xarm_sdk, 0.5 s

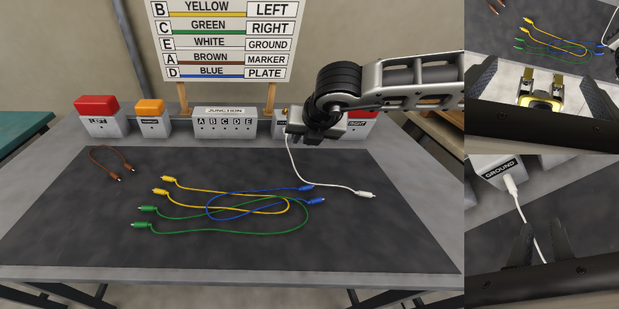R 505 -182 83, 49 -11 -86, -22 -98 0, 24. L 431 107 430, 0 0 -100, 0 -100 0, 110. Base. Head 0 43. Camera 123 0 386, 73 0 -68, 0 -100 0
right.set_servo_cartesian([505.1, -182.3, 82.9, -179.7, -30.3, -12.7])
right.set_gripper_position(182)
left.set_servo_cartesian([430.6, 106.7, 430.1, 179.9, -0.1, 0.1])
left.set_gripper_position(850)
base.move(0.0, 0.0, 0.0)
head.move(0.1, 42.9)

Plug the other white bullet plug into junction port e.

right.set_servo_cartesian([467.2, -213.1, 77.5, -180.1, -30.2, -32.6])
left.set_servo_cartesian([430.5, 106.8, 430.1, 180.0, -0.1, 0.1])
base.move(0.1, 0.0, 0.0)
